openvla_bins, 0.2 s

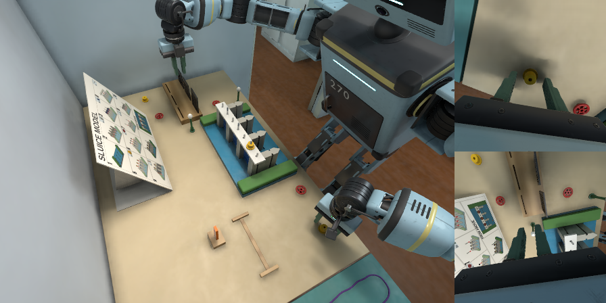R -177 -304 888, -2 62 79, 90 -33 28, 18. L 310 235 746, -2 61 79, -66 -60 45, 50. Base. Camera 757, 1 -61 -79

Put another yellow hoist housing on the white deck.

128 128 128 128 128 128 42 128 132 133 128 128 128 115 128 128 128
